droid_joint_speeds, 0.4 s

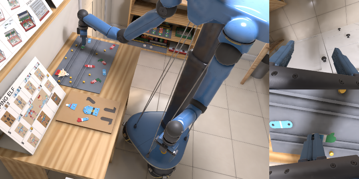R joints 62 33 70 0 -103 -34, 338 -695 57, 0 0 -100, 46 89 0, 4. L joints 15 -1 117 0 -114 0, 407 303 53, 3 1 -100, -26 97 0, 94. Torso joints 679. Base. Camera 964 578 1120, -47 -49 -74, -80 58 13

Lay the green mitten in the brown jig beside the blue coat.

[-0.11, -0.15, 0.30, 0.00, -0.15, 0.42, 1.00, 0.00, 0.00, 0.00, 0.00, 0.00, 0.00, 0.00, 0.000, 0.000, 0.000, 0.000]
